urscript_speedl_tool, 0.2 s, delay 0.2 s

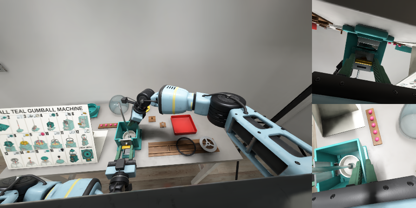R -148 481 370, -50 87 -4, -7 0 100, 11. L -146 503 231, -7 18 98, -100 0 -7, 44. Base. Camera 577, 0 67 74, 100 0 0

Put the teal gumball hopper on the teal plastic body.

speedl(in_tool([0.002, 0.001, -0.014, 0.00, 0.00, 0.00]), a=5) # right
rq_move(198) # right
speedl(in_tool([-0.002, 0.001, -0.012, 0.00, 0.00, 0.00]), a=5) # left
rq_move(125) # left
set_base([0.000, 0.000, 0.00])
